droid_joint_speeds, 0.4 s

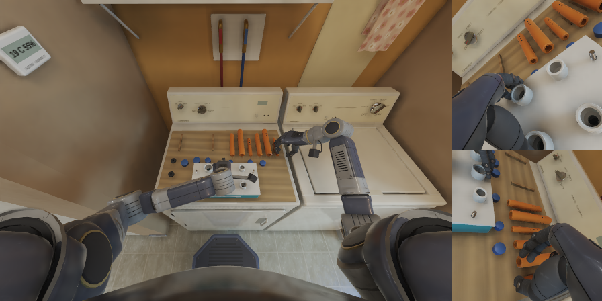R joints 60 40 -57 86 63 -84 -51, 493 -265 1056, 0 -1 -100, 57 82 -1, 28, tips 14 25 124, 23 68 125, 7 69 126, -10 40 66, -22 39 59. L joints 25 33 -95 101 -3 -88 74, 403 -1 991, 0 2 -100, -100 -2 0, 96, tips 15 19 120, 22 -117 119, 4 -115 122, -13 -105 122, -28 -103 103. Torso joints 777. Base. Head 0 55. Camera 106 -1 1628, 57 0 -82, 0 -100 0

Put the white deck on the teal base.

[0.00, 0.00, 0.00, 0.00, 0.00, 0.00, 0.00, 0.70, 0.000, 0.000, 0.000, 0.000, 0.000, 0.000, 0.000, 0.000, 0.000, 0.000, 0.000, 0.000, 0.000, 0.000, 0.000, -0.15, 0.13, 0.21, 0.20, 0.15, -0.28, -0.05, 0.00, 0.000, 0.022, -0.016, 0.000, -0.017, -0.013, 0.000, -0.019, -0.016, 0.000, -0.034, -0.022, 0.000, -0.033, -0.025, -0.001, 0.000, 0.000, 0.000, 0.00, 0.00]
